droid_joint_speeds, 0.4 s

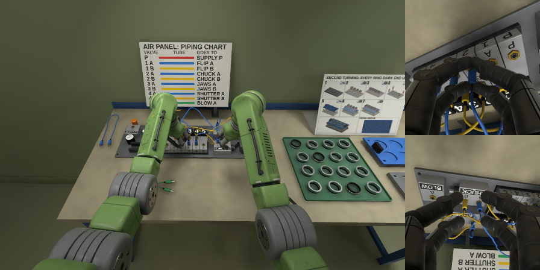R joints -9 2 73 41 41 -120 -51, 629 -109 170, 33 6 -94, -18 98 0, 21, tips 18 -19 147, 18 18 147, -18 18 147, -18 -19 147. L joints -6 41 17 47 41 -112 -74, 706 106 86, 20 -11 -97, 46 89 0, 0, tips 18 3 146, 18 -6 146, -18 -8 145, -18 8 146. Torso joints 771. Base. Head 0 46. Camera 115 0 740, 70 0 -72, 0 -100 0

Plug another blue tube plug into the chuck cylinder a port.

[0.00, 0.01, -0.01, -0.01, 0.00, 0.00, 0.00, 0.83, 0.000, 0.000, 0.000, 0.000, 0.000, 0.000, 0.000, 0.000, 0.000, 0.000, 0.000, 0.000, 0.00, 0.01, -0.05, -0.02, -0.04, 0.09, -0.05, 1.00, 0.000, 0.000, 0.000, 0.000, 0.000, 0.000, 0.000, 0.000, 0.000, 0.000, 0.000, 0.000, -0.001, 0.000, 0.000, 0.000, 0.00, 0.00]
